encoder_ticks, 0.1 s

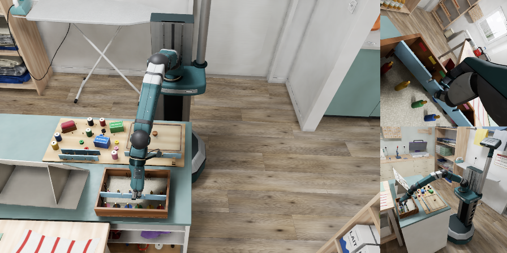R joints 10 54 63 19 -16, 817 -123 65, 12 -19 -97, 99 6 11, 0, tips 16 39 123, 22 51 124, 5 51 125. Torso joints 588. Base. Camera 1416 28 1133, -68 5 -73, 2 100 6
2157,2657,2762,2266,1864,0,16,39,123,22,51,124,5,51,125,588,0,0,2048

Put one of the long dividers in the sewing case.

2157,2661,2767,2255,1872,0,22,71,106,19,33,114,5,36,115,588,0,0,2048
